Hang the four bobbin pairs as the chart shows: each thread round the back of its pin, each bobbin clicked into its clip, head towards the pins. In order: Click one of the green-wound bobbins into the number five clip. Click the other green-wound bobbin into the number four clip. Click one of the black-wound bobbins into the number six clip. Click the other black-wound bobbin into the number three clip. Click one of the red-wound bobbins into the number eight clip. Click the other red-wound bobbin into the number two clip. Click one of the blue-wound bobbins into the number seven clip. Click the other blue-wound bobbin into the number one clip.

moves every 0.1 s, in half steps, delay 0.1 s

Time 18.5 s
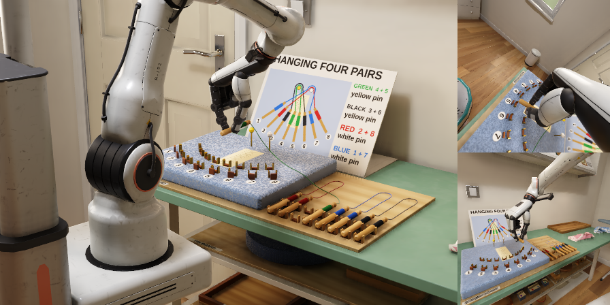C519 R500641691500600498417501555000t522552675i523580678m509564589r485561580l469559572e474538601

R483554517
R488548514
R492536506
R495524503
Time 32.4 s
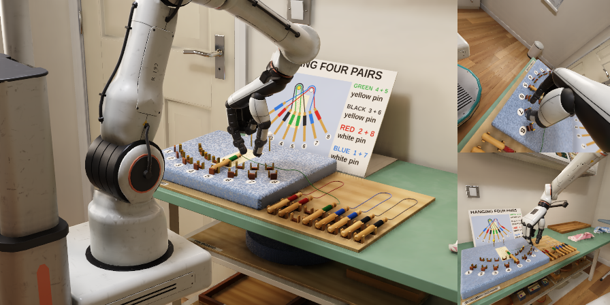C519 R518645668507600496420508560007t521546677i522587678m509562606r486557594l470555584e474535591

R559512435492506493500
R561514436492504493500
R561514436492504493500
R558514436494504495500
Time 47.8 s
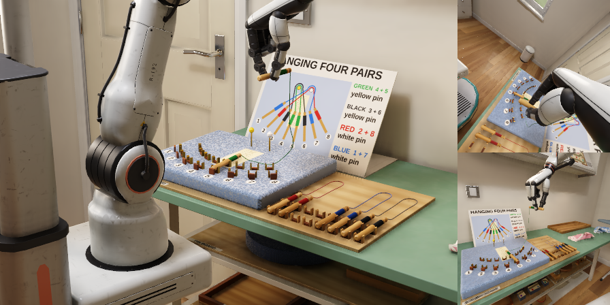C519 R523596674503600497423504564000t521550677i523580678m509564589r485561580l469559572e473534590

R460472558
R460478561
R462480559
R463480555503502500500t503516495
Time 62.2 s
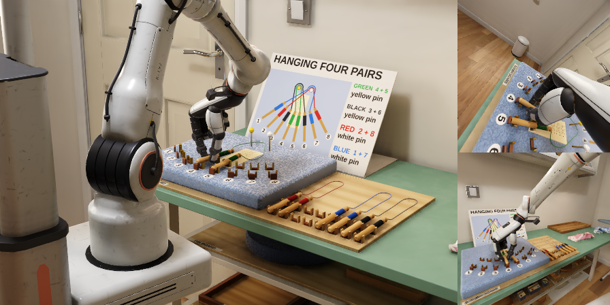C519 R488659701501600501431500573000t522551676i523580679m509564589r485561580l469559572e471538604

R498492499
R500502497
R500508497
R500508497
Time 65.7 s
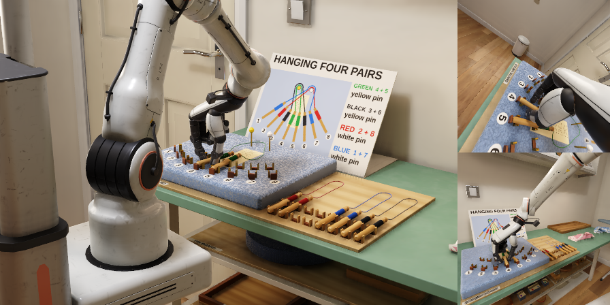C519 R488662701502600501431501573001t522551675i523584676m509562602r486558591l470556582e472539606

R500498497t501510497i501492498m500500496r500500496l501501497
Rm500500496r500501496l500501497
Rt501510497i502491498m500500496r500501496l500501497
Rt501511497m500500496r500501496l500501497
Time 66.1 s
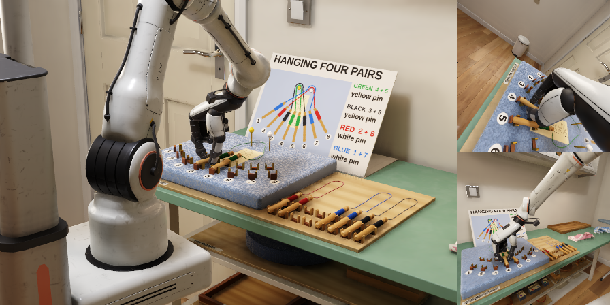C519 R488663701501600501431501573000t522552675i523582676m509562595r486558585l470557577e472539606

Ri501490497m500500496r500501496l500501497
Rt500507498i500494498m500500498r500500498l500500499
Rt500502499i500498499m500500501r500500501l500500501
Rt500499500i500501500m500500503r500499502l500499502
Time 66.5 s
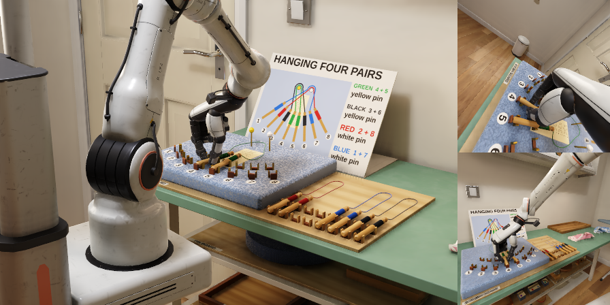C519 R488662701501600501431500573000t522551676i523582677m509562592r486558582l469558574e472539606

Rt500499500i500502500r500500502
Rt500498500i500502500
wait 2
Rt500497500i500501500m500500503r500500503l501500502
Rt500496501i499503501r500499506
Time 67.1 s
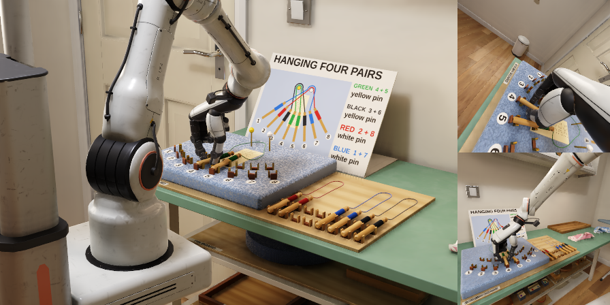C519 R488662701501600501431500573004t522549676i523585677m509563595r486558584l469557576e472539606

Rt500496501i499503501m500500503r500499506l500499502
R500496497i499503501m499500503r500499506l500499502
Rm499500503r500500503l500499502
R498496499t500499500m500500503r500500502l500500502
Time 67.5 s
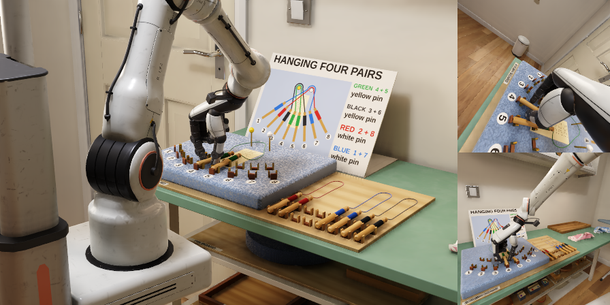C519 R488662701501600501431500573010t521545677i522589678m509562599r486557592l469556579e472539606

Rm500500503l500500502
Rm500500503r499500501l500500502
Rm500500503l501500502
Rm500500503r500500501l501500502
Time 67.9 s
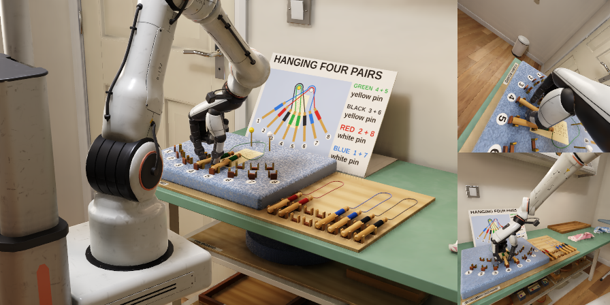C519 R488662701501600501431500573010t521544676i522589678m509562604r486557594l470556583e472539606

Rl501500502
Rl500499502
R500494497m500500501
R503478497
R505458494
R510440485500498500500
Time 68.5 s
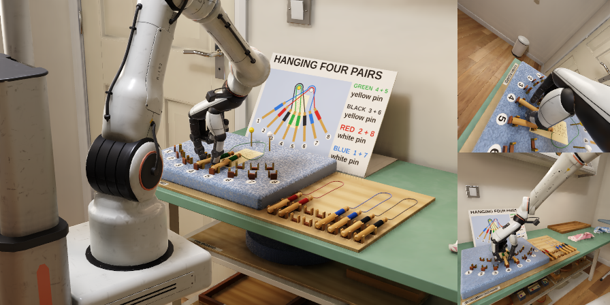C519 R489658701502600501431500573010t521544676i522589678m509562605r486557594l469555584e471538603

R521434473499498502500
R539448455496496505500
R557468438493494505500
R562484432493492505500
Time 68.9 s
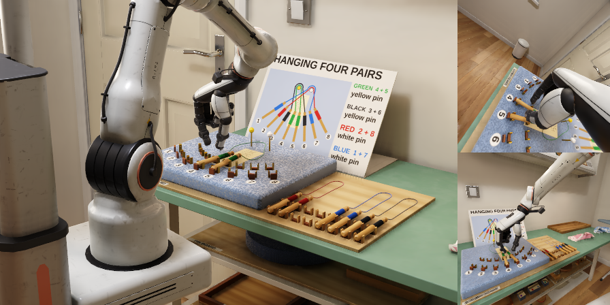C519 R494647694500600500430500571010t521544676i522589678m509562605r486557594l469555584e471536597

R563488430493492505500
R564492429493494505500
R563494430493496505500
R565496432
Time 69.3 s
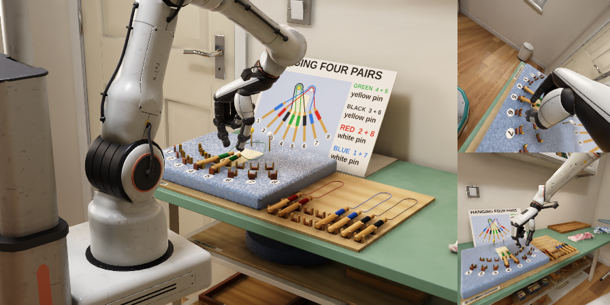C519 R508645680497600497426499568010t521544676i522589678m509562605r486557594l469555584e475536594

R563498433495498503500
R565502432495496503500
R568506431493496502500
R568506431492498503500
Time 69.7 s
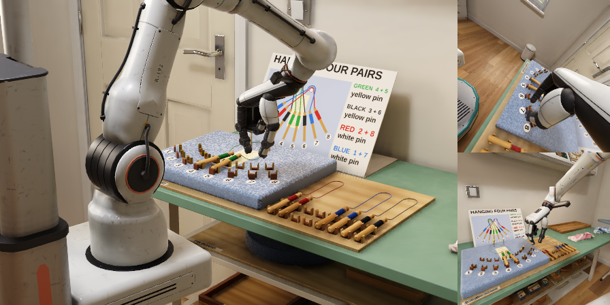C519 R521645665494600496425499566010t521544676i522589678m509562605r486557594l469555584e481537593

R566506433493498505500
R566508433
R563508433496496502500
R566508433495496503500
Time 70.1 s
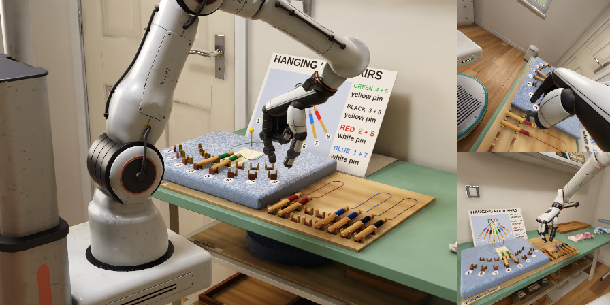C519 R536646651492599493424498565010t521544676i522589678m509562605r486557594l469555584e489540591

R569508436
R568510434496498502500
R566510433496498502500
R569512433494500500500
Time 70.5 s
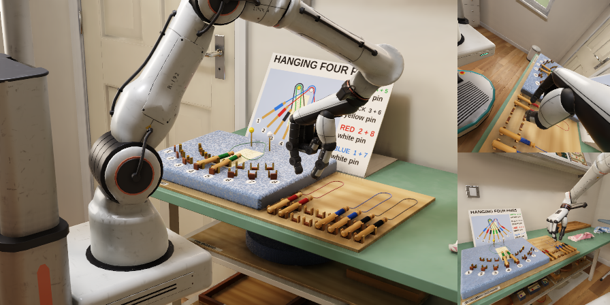C519 R550648637490599491423497564010t521544676i522589678m509562605r486557594l469555584e499545590

R566514436494500500500
R562518438496498502500
R562528440
R557544446497500500500
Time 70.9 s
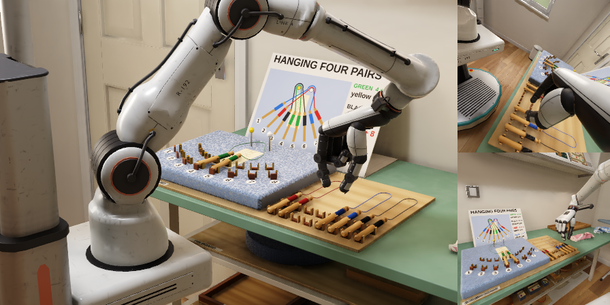C519 R566652622488599490423497564010t521544676i522589678m509562605r486557594l469555584e510552587

R549556455
R539556468
R531548474497498497500
R520536480
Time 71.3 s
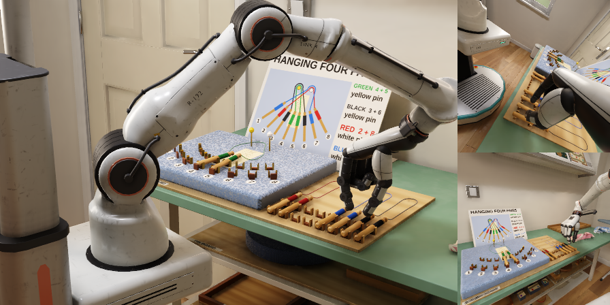C519 R575662615487599489423497564010t521544676i522589678m509562605r486557594l469555584e519561586

R510522488
R505508494
hold
hold
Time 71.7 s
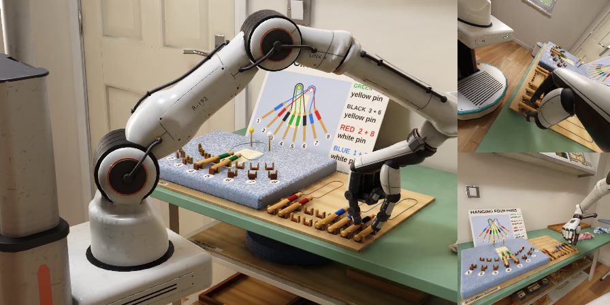C519 R577667613488599488423498563010t521544676i522589678m509562605r486557594l469555584e521563585

R497500500
Rt500503500i500496500
R499500502i500497499
R499502502500502500500t500500501i500499500
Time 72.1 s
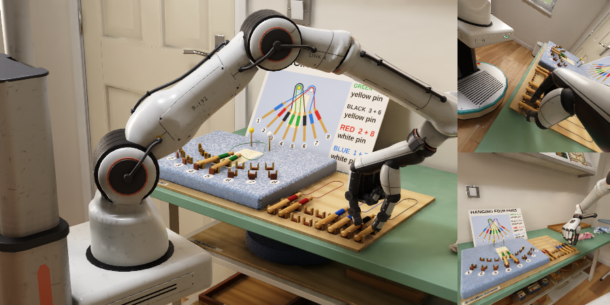C519 R577667613488599488423498563008t522545676i522587678m509562605r486557594l469555584e521562585

R499504502t499500500i500499500
R499508502t500505498i500494499m500500498r500500498l501500499
R499508502t500503500i500498500m499500500r499500500l501500500
R497506500t501505499i501497499m500500499r500500499l500500499
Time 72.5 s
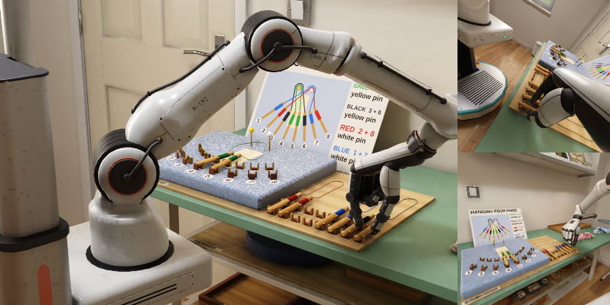C519 R577668614488599488423498564003t521549676i522583677m509562604r486557593l470555584e521563586

R497506500t500497501i500502501m500500501r500500501l500500501
R497506500t500499501
R497506500i499502501
R497504500
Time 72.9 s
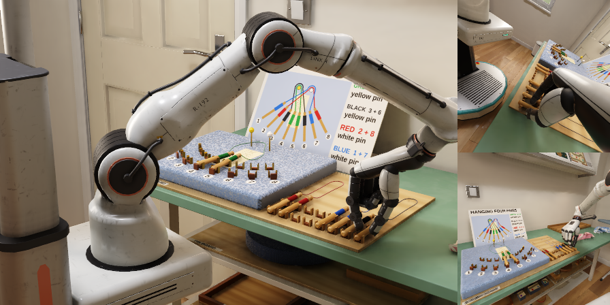C519 R577670614488599488423498564004t521548677i523585678m509562605r486557594l470555585e522564586

R497504500
R498502499
R498502499
R498502499
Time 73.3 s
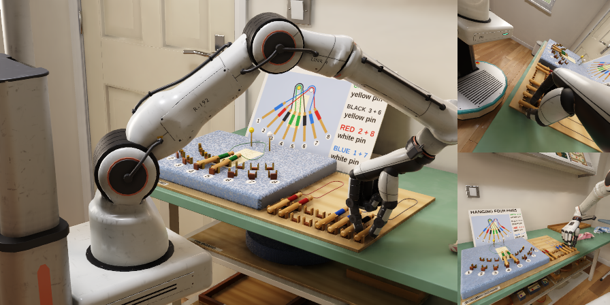C519 R577671614488599488423498564004t521548677i522584678m509562605r486557594l470555585e522564586

Ri500501500
R498500499
R500502500
Rt500500499
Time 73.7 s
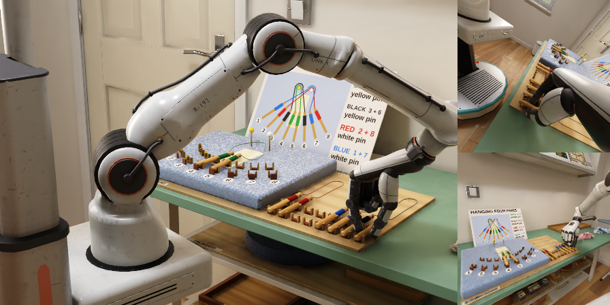C519 R577672614488599488423498564004t521548677i522585678m509562605r486557594l470555585e522564586

hold
R497500500
hold
hold
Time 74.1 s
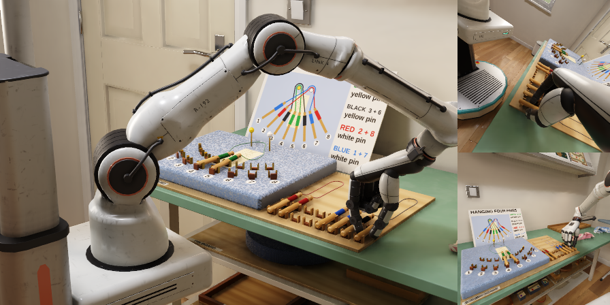C519 R577672614488599488423498564004t522548676i522584678m509562605r486557594l470555585e522564586

Rt500503500
Rt500504500
hold
Rt500504500
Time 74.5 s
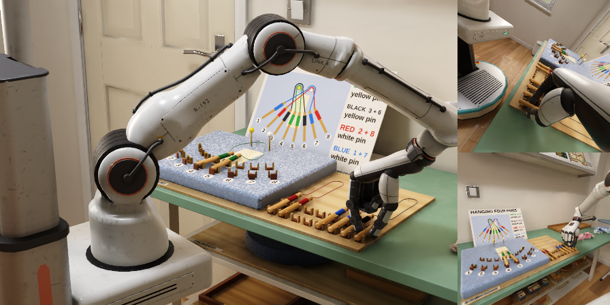C519 R577672614488599488423498564001t522551676i522584678m509562605r486557594l470555585e522565586

Rt500502499i500497499r500500499l500500499
Rt500508497i501491497m500500496r500501496l501501497
Rt501513495i502486495m500499495r500500496l501501496
Rr500500496l501501496
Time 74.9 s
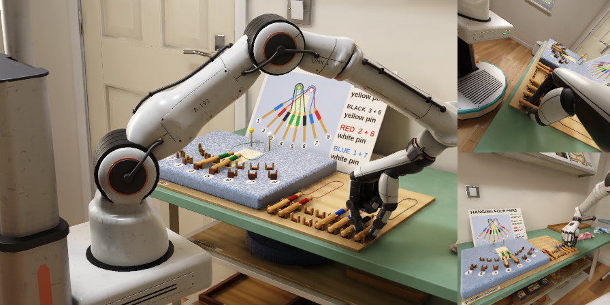C519 R577672614488599488423498564000t522552676i522583677m509562603r486557591l470556583e522565586

Rm500500495r500500496l501501496
Rm500500495r500500496
Rm500500496r500501496l500501497
Rm500500496r500501496l500501497
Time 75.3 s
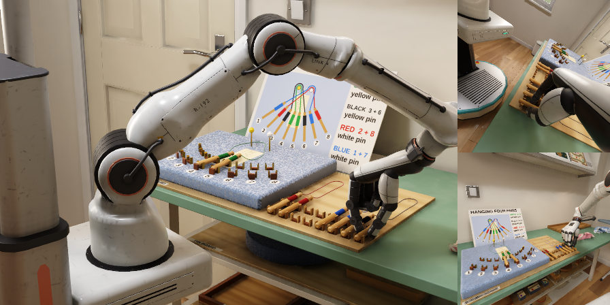C519 R577672614488599488423498564000t522553676i523582677m509562597r486557587l470557578e522564586

Rm500500496r500501496l500501497
Rm500500496r499501496l500501497
Rm500500496l500501497
R497498500m500501497r499502498
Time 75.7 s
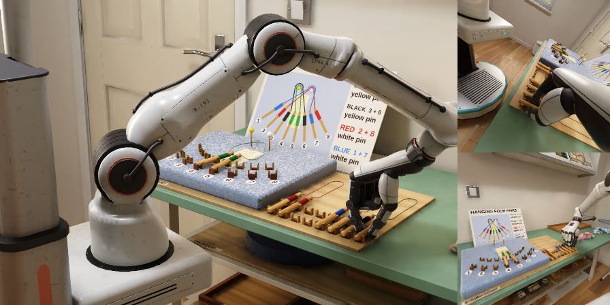C519 R577672614488599488423498564000t522553676i523582677m509562592r486558582l469559574e522564586

hold
Rm500502498r500502499
hold
hold
R497496500
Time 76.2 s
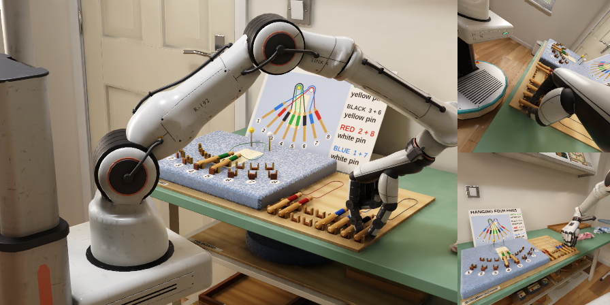C519 R577672614488599488423498564000t522553676i523582677m510564589r486560580l469559572e522564586

R497494500
R497492500
R499490502
R499486502
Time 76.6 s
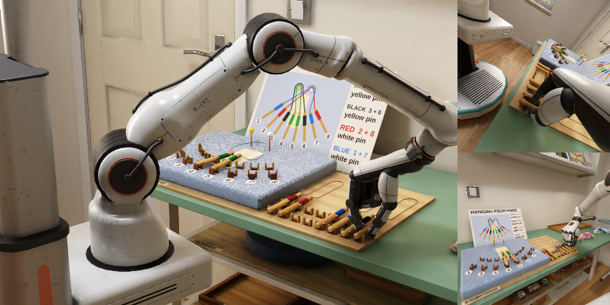C519 R577671614488599488423498564000t522553676i523582677m510564589r486560580l469559572e522564586

R500482500
R498478499
R498474499
R500474500
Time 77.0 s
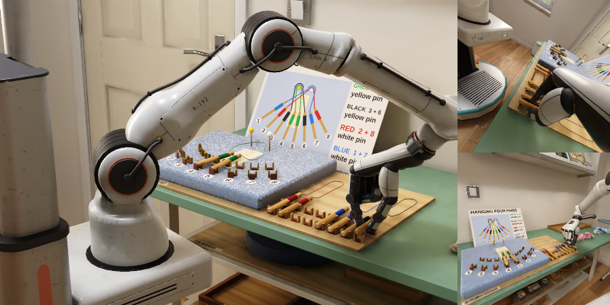C519 R577667614488599488423498564000t522553676i523582677m510564589r486560580l469559572e521562586

R500474503
R499462507
R498450511
R494448519
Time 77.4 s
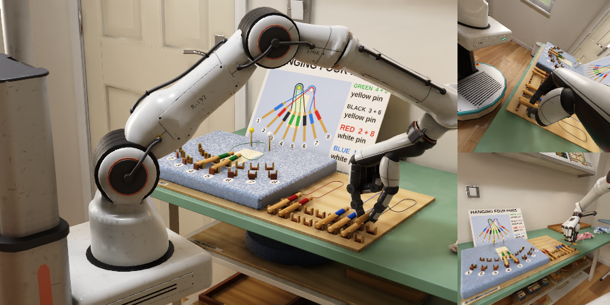C519 R577658616488599488423498564000t522553676i523582677m510564589r486560580l469559572e519560586

R489452525
R482456530
R478462534
R477470536
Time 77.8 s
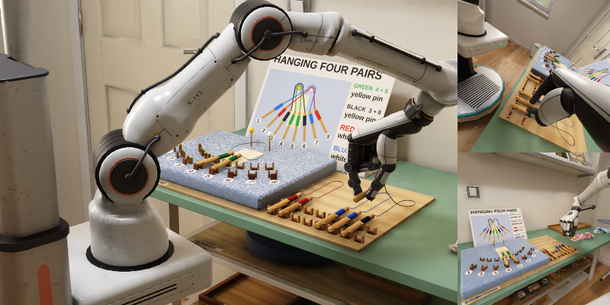C519 R574649622488599488423499564000t522553676i523582677m510564589r486560580l469559572e515556588

R474474539
R470480538
R466484539
R462492538500500500500
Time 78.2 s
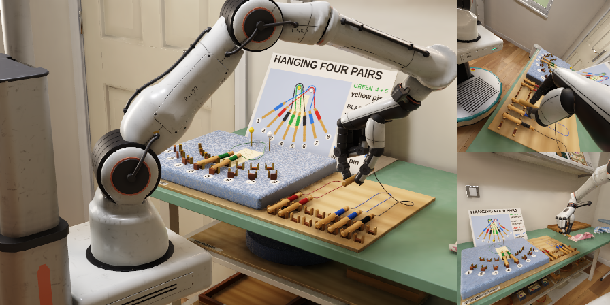C519 R568645630488599488423499564000t522553676i523582677m510564589r486560580l469559572e510553591

R460500537
R458512530
R458520524
R459526517
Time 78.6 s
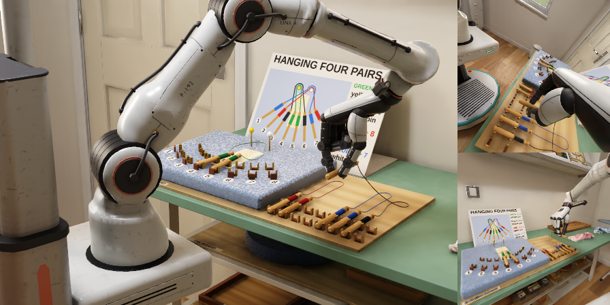C519 R561647637488598487423499564000t522553676i523582677m510564589r486560580l469559572e505550593

R460530516
R461532514
R461534511
R465538507
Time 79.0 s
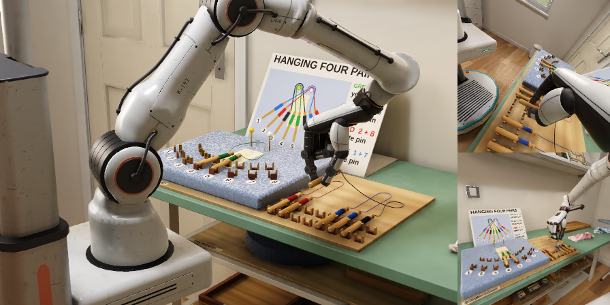C519 R552654641488598487423499564000t522553676i523582677m510564589r486560580l469559572e502548594

R468540504
R476538500
R481532497
R487524497
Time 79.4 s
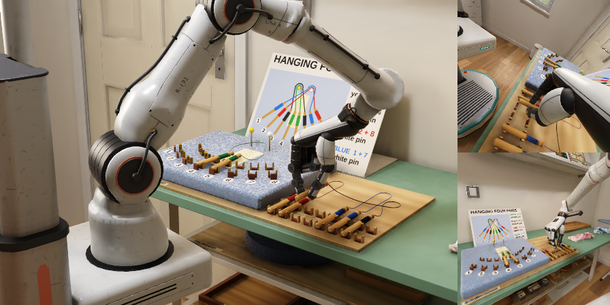C519 R546663641488598487423499564000t522553676i523582677m510564589r486560580l469559572e502548595

R490514496
R494506498500498500500
hold
hold
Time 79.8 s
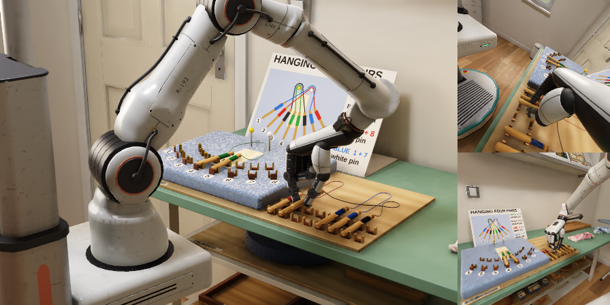C519 R545666641488598487423499563000t522553676i523582677m510564589r486560580l469559572e502548595

hold
R500500497501502498500
R501504496
R501508496500504500500
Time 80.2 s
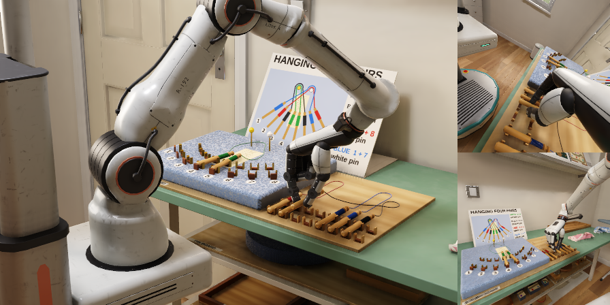C519 R545666641489599488423499564000t522553676i523582677m510564589r486560580l469559572e502548595

R500508494500504500500
R498508496500504500500
R500506497
R500508497
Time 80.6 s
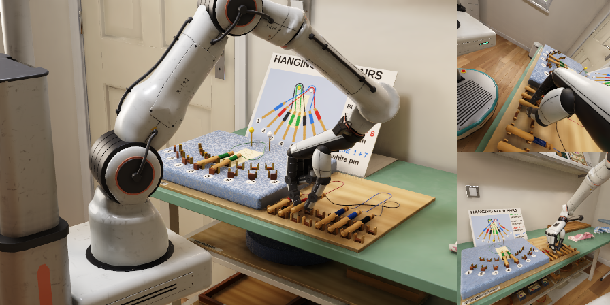C519 R545668640488598488425499566000t522553676i523582677m510564589r486560580l469559572e503549595

R500508497
R497508497
R498506499
R498504499
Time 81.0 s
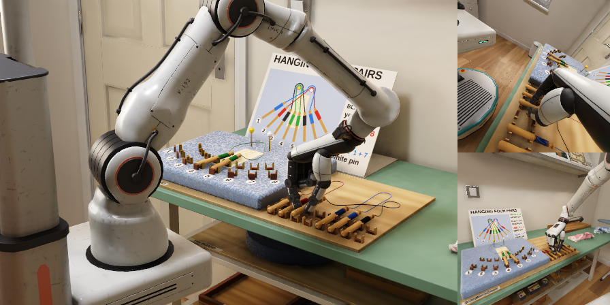C519 R545670640488598488425499566000t522553676i523582677m510564589r486560580l469559572e504549595

R498502499
R498502499
R498504499
hold
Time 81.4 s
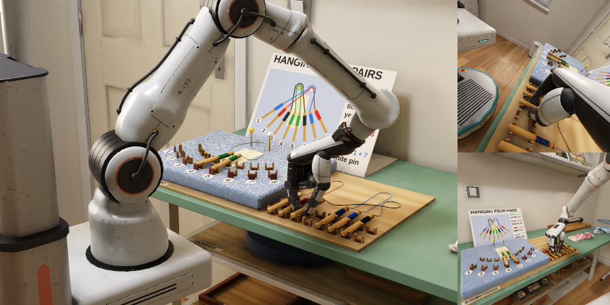C519 R545671640488598488425499566000t521553675i523582677m510564589r486560580l469559572e504550595

R498502499
hold
hold
hold
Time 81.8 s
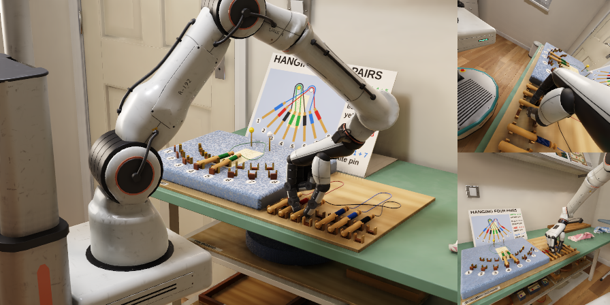C519 R545672640488598488425499566000t521553675i523582677m510564589r486560580l469559572e504550595

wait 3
Rt501506498i501494498
R500498497t500501500i500499500
R501496496t500499500i500501500
Rt500498500i500501500
hold
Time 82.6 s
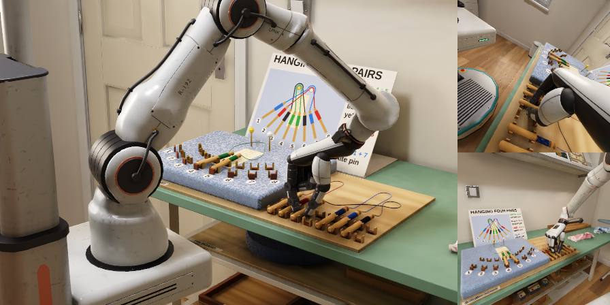C519 R545672640488598488425499566002t521552676i522585678m510564589r486560580l469559572e504550595

Ri500500499
hold
hold
Ri500499500
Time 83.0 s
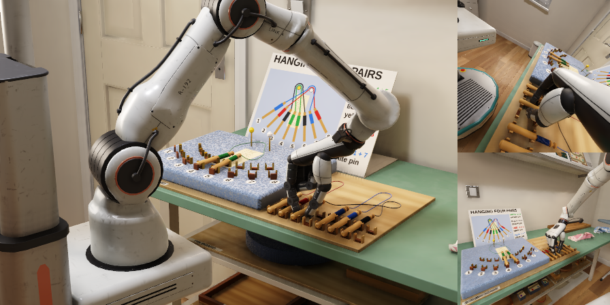C519 R545672640488598488425499566003t521551676i522586677m510564589r486560580l469559572e504550595

hold
Ri500498500
R498496499
R498494499
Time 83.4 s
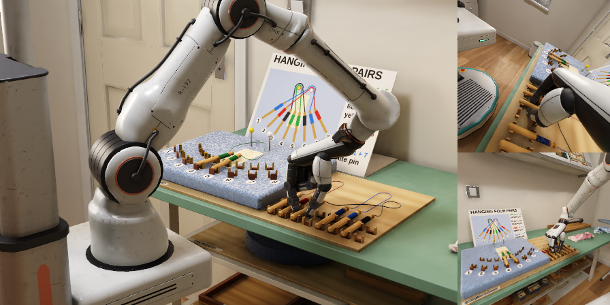C519 R545672640488598488425499566003t521551676i522586678m510564589r486560580l469559572e504550595

R498492499i500498499
R500490500
R500484500
R497480500
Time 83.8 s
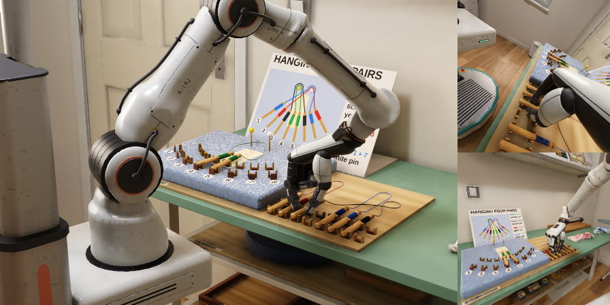C519 R545669640488599488425499566003t521551676i522585677m510564589r486560580l469559572e503549595

R497476497t500498500m500500502r500499501l500499501
R500474497t500497501i500501501m500498507r500499502l500498505
R507478492t500496501i499502501m500499506r500498509l500498504
R515484486500498500500m499499510r500500507l501498508
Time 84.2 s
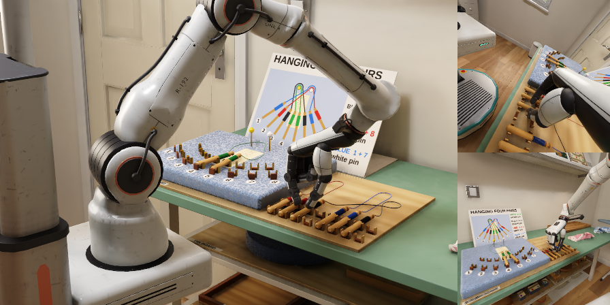C519 R546664640488599488425499566005t521548676i522586678m510563594r486559584l469557576e501547594

R528486474503496500500m499500506r500499504
R537484466504496498500t500499500m499501505r500500503l500500504
R541484462m500500503r500500503l501500503
R541490462501498498500m500500503r500500503
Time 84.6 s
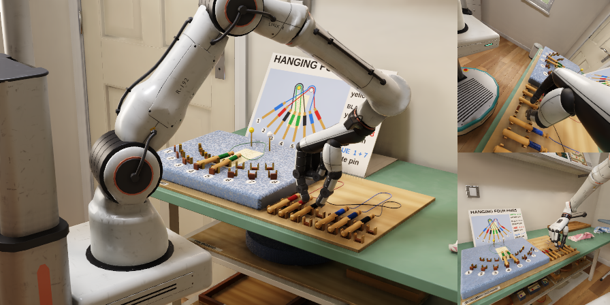C519 R554661633489599490423498564007t521546676i522587678m509563601r486558590l469556582e504548591

R541498462m500500503r500500503
R543504463501500498500m500500503r500499502l500500501
R544508461r500499502
R539510465500500497500
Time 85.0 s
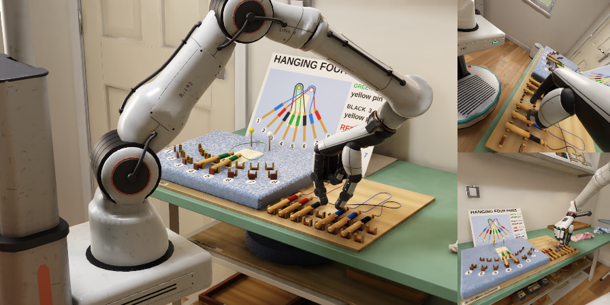C519 R562662626490599492423498564007t521546676i522587678m509562605r486558593l470556584e510552588

R535512469
R527514475
R520512480
R512506486
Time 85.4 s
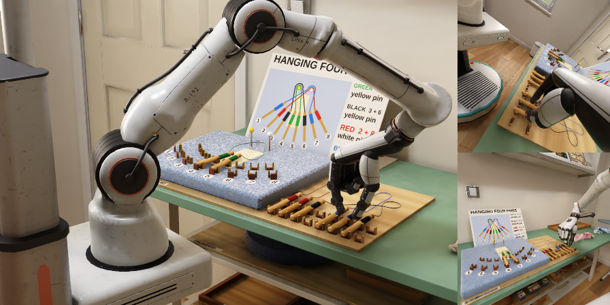C519 R570665620491599492423498564007t521546676i522587678m509562605r486557594l470556585e514556587

R505502494
R500500497
hold
R498498499501500498500
